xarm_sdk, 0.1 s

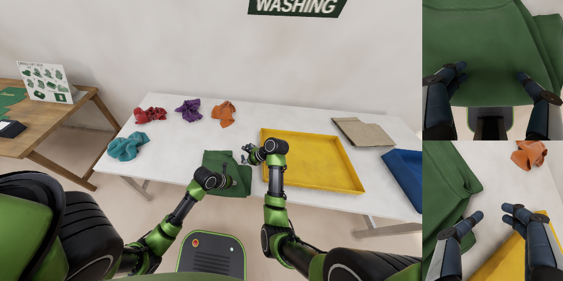R 581 -118 99, 64 28 -72, 76 -40 52, 31, tips 0 -25 146, 12 24 147, -12 24 147. L 424 -12 45, 42 -3 -91, -10 -100 -1, 86, tips 0 51 146, 12 -52 147, -12 -52 147. Base. Head 8 52. Camera 107 10 790, 61 9 -79, 14 -99 0
right.set_servo_cartesian([580.8, -117.9, 98.7, 144.3, -27.8, 80.7])
right.set_gripper_position(212)
right.move_thumb(0.0, -24.8, 145.8)
right.move_index(11.5, 23.5, 146.8)
right.move_middle(-11.5, 24.1, 146.7)
left.set_servo_cartesian([424.5, -11.9, 44.8, -179.2, -25.1, -5.9])
left.set_gripper_position(580)
left.move_thumb(0.0, 51.1, 145.8)
left.move_index(11.5, -52.4, 147.1)
left.move_middle(-11.5, -51.8, 146.6)
base.move(0.0, 0.0, 0.0)
head.move(8.0, 52.0)

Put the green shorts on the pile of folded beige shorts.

right.set_servo_cartesian([579.2, -111.1, 98.9, 151.6, -29.5, 69.4])
right.set_gripper_position(234)
right.move_thumb(0.0, -26.0, 145.8)
right.move_index(11.5, 25.0, 146.8)
right.move_middle(-11.5, 25.0, 146.7)
left.set_servo_cartesian([425.7, -10.5, 56.0, -179.2, -25.1, -5.9])
left.set_gripper_position(585)
left.move_thumb(0.0, 53.5, 145.8)
left.move_index(11.5, -51.9, 147.1)
left.move_middle(-11.5, -52.2, 146.6)
base.move(0.1, 0.0, 0.0)
